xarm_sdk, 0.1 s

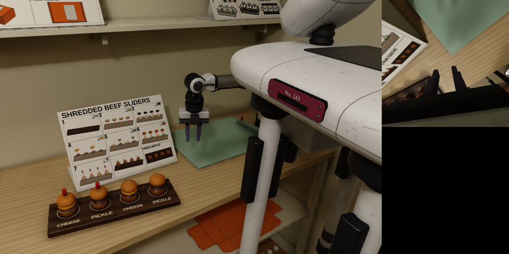R 564 157 150, 0 1 -100, -26 -97 -1, 31. Base. Camera -354 518 673, 84 -32 -43, -35 -94 2
arm.set_servo_cartesian([563.6, 157.3, 149.8, -179.4, 0.2, -15.1])
arm.set_gripper_position(237)
base.move(0.0, 0.0, 0.0)

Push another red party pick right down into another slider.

arm.set_servo_cartesian([579.9, 103.7, 149.8, -179.5, 0.1, -15.1])
arm.set_gripper_position(276)
